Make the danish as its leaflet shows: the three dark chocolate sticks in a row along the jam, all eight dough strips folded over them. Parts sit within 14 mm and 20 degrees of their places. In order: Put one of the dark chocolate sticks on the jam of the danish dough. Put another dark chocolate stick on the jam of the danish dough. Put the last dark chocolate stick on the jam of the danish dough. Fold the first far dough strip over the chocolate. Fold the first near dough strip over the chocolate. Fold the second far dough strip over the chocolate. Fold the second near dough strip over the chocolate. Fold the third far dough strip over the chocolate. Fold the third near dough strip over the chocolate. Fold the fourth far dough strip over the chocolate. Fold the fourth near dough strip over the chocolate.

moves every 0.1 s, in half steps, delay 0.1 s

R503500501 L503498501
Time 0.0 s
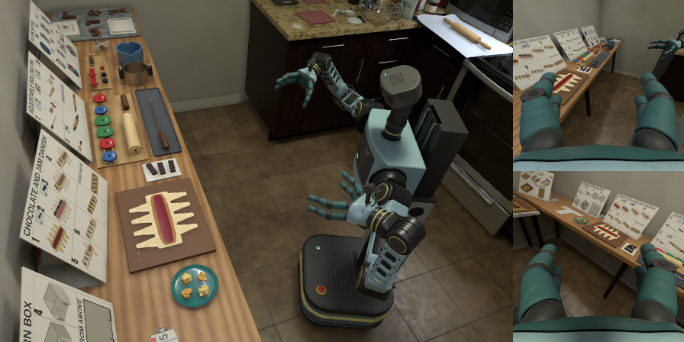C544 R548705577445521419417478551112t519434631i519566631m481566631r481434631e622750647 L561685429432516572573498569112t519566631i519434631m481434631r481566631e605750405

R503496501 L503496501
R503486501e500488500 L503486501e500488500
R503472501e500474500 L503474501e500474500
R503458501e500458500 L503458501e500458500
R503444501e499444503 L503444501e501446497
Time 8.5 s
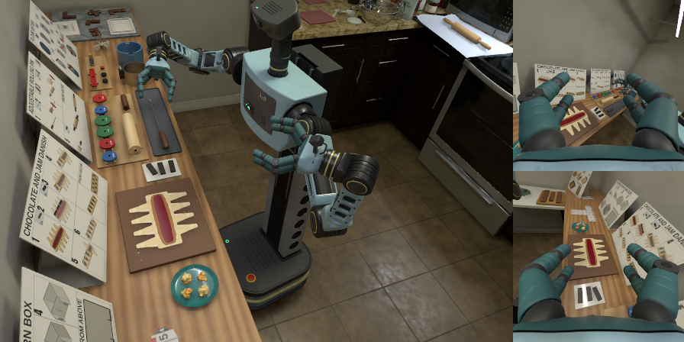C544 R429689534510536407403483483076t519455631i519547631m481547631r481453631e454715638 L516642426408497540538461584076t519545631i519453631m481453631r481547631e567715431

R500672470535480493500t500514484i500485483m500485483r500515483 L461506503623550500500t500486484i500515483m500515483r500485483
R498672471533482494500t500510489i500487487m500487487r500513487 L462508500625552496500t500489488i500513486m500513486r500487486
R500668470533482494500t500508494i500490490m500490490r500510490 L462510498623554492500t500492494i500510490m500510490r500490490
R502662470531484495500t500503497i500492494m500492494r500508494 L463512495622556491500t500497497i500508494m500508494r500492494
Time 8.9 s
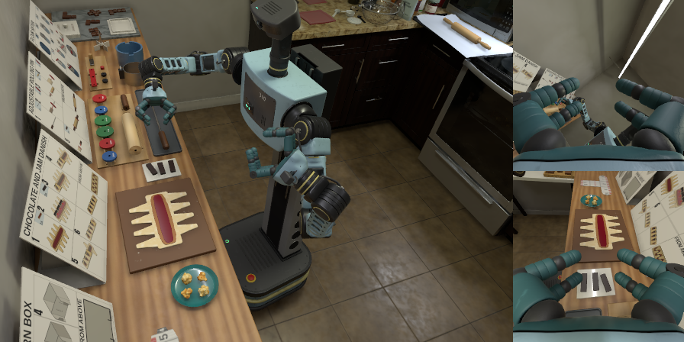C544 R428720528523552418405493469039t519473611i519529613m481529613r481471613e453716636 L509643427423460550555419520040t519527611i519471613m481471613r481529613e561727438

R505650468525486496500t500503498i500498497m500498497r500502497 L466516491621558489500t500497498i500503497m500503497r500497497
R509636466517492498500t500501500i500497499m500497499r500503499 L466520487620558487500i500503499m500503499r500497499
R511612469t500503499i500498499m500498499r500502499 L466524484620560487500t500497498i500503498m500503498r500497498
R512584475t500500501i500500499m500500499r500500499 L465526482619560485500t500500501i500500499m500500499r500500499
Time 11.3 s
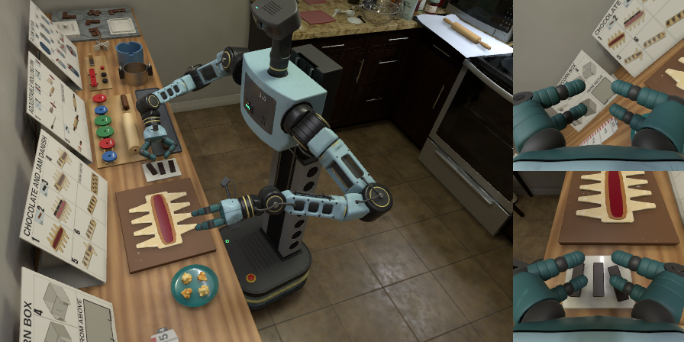C544 R430753520530562427408500462029t519477609i519522609m481522609r481478609e452726626 L472705413406516471493576565029t519522609i519477609m481477609r481523609e599707443

L501594536597502461500
L506580533587500464500
L508564527572498470500
L510550522557498476500
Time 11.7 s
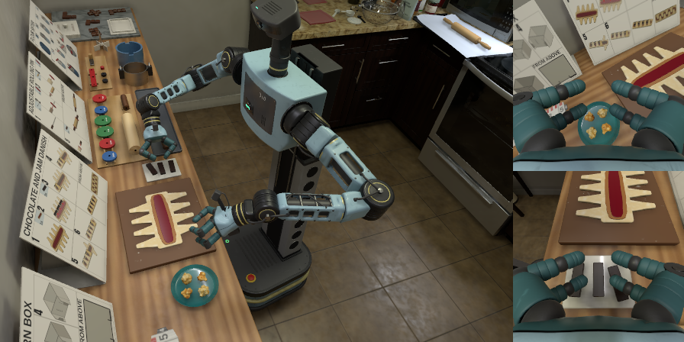C544 R430753520530562427408500462029t519477609i519522609m481522609r481478609e452726626 L472723419413548493506526596029t519522609i519477609m481477609r481523609e596698437

L508534519541498483500
L507520512528498489500
L504510507
hold
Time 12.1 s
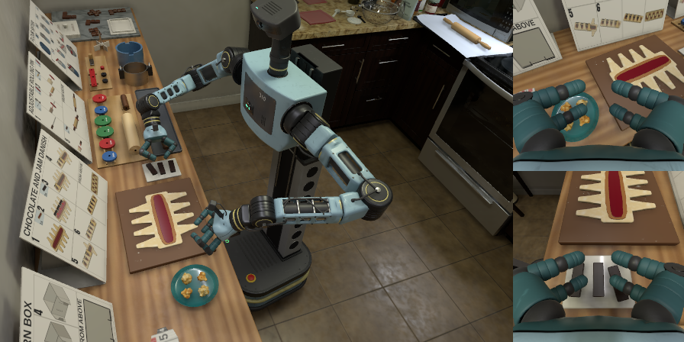C544 R430753520530562427408500462029t519477609i519522609m481522609r481478609e452726626 L473729422418557504506502600029t519522609i519477609m481477609r481523609e594695435

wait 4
L502498504
R502498504
hold
L504498503
hold
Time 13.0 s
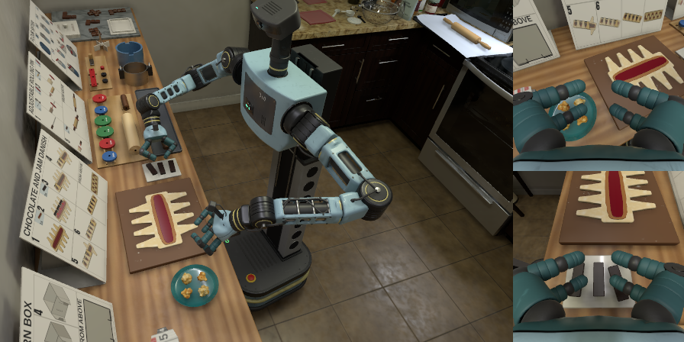C544 R430753520530562427408500462029t519477609i519522609m481522609r481478609e453726626 L473729422418557505506500600029t519522609i519477609m481477609r481523609e594695435

hold
hold
R504514498
R504530495
R506540494
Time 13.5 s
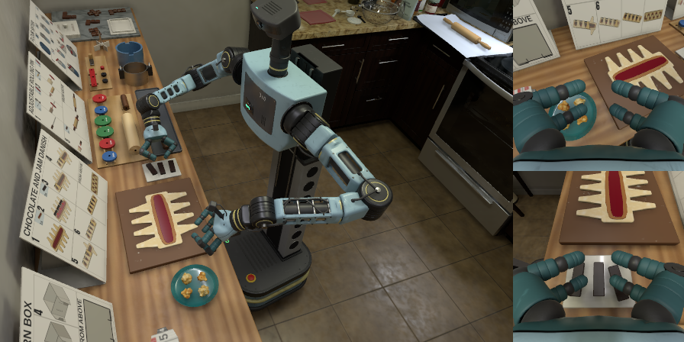C544 R430753520530562427408500462029t519477609i519522609m481522609r481478609e453726626 L474729422418557505506500600029t519522609i519477609m481477609r481523609e594695435

R505540497
R503528501
hold
hold
